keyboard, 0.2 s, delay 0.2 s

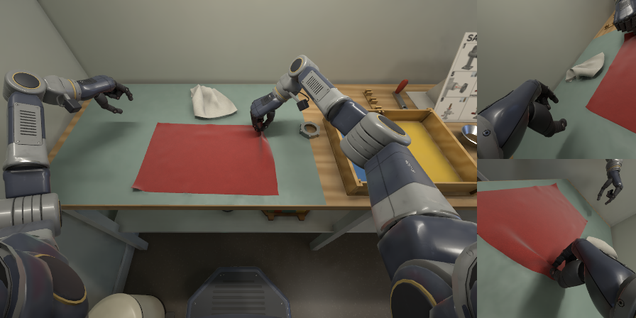R 82 544 515, 0 100 0, -98 0 -17, 0, tips 16 41 123, 17 54 124, 7 45 63, -10 43 56, -22 42 51. L -382 447 536, 20 94 28, -54 34 -77, 24, tips 15 -20 124, 15 -74 126, 7 -43 74, -10 -40 66, -21 -39 59. Base. Head 0 55. Camera 1430, 0 82 57, 100 0 0

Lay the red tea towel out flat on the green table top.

R> d1 r7
